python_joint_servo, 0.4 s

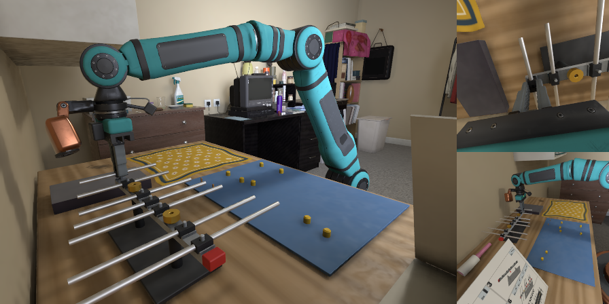R joints 22 27 74 0 80 -12, 854 -327 120, 0 0 -100, 19 98 0, 15. Base. Camera 1112 200 303, -75 -60 -27, -62 79 -3
arm.servo_j([0.392, 0.464, 1.286, 0.001, 1.388, -0.202])
arm.gripper.move(0.015)
base.move(0.000, 0.000, 0.000)

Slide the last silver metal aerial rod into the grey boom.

arm.servo_j([0.392, 0.466, 1.295, 0.001, 1.375, -0.202])
arm.gripper.move(0.000)
